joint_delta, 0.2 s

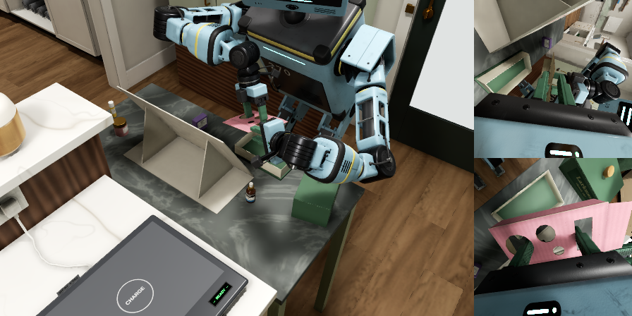R joints 136 15 -89 112 -86 68 118, 410 78 180, 14 37 -92, 29 87 39, 75. L joints 87 36 -30 90 121 -95 36, 500 145 229, -29 -86 -41, -14 -39 91, 19. Torso joints 355. Base. Camera 1226 692 1022, -54 -46 -70, -65 76 0

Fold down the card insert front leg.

R500500500500500500500490 L493492494518489516508493 B500500500
